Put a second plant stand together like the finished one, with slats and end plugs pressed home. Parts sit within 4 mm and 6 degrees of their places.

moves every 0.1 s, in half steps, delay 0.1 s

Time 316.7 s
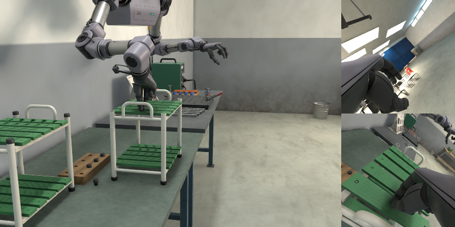C513 R472569584499600496520505598000t514543624i521550625m505548623r489540565l473538558e417511620 L571534746549577459448563557043t515482624i523424626m505425626r489460566l473462560e471518829

R497508501r500500497
R498496499m500486491r500500497l500500498
R498484499t506533481i498481490m500488492r500500497l500500498
R498478499t505530484i499482491m500489493r500500497l500500498
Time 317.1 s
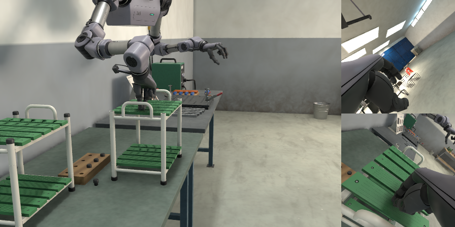C513 R472567584499600495521505598000t514545623i521551626m505547623r489540561l473538556e416510619 L571534746549577460448563557043t515482624i523424626m505425626r489460566l473462560e471519829

R500486500t505529485i499483492m500490494r500501497l500500498
Rt505529484l500501498
Rt505528485
Rt504526487i499484493m500491495r500501498l500501498
Rt503520490i499488495m500494497r500501497l500501498
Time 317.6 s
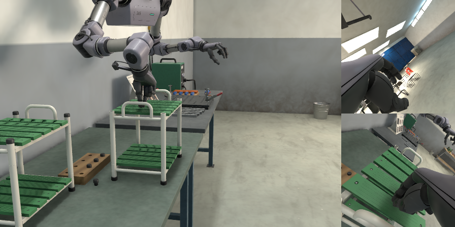C513 R472565584499600495521505598000t514545623i521551626m505547623r488541558l473539553e415509619 L571533746549577460448563557043t515482624i523424626m505425626r489460566l473462560e471518829

Rt502513494i499492497m500497499l500501498
Rt501506497i500495498m500501500r500501498l500501498
Rt500500498i500499499m500503501r500501498l500501498
Rr500501501l500501500
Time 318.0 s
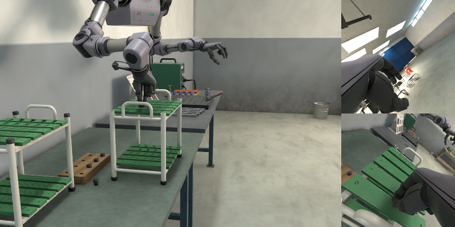C513 R472565584499600495521505598000t514543623i521552626m505549624r488543555l472540550e415509619 L571533746549577460448563557043t515482624i523424626m505425626r489460566l473462560e471518829

R500496500t500501499i500499500m500502501r500499503l500499502
R500480500r500499504l500499503
R498462499r500499503l500499503
R498444499t500497500i500504500m500506501r500499504l500499503
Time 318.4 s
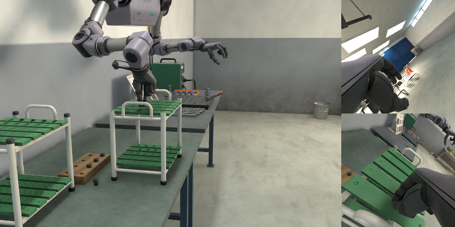C513 R472563584499600495521505598000t514542623i521552626m505551625r488542558l472539552e413507617 L571533746549577460448563557043t515482624i523424626m505425626r489460566l473462560e471518829

R500436500t500487501i501511500m500513501r500499505l500499505
R500444500t500482501i502517501m500517501r500498507l500499506
R500460500i501514500r500499505
R500480500t500493500m500506500
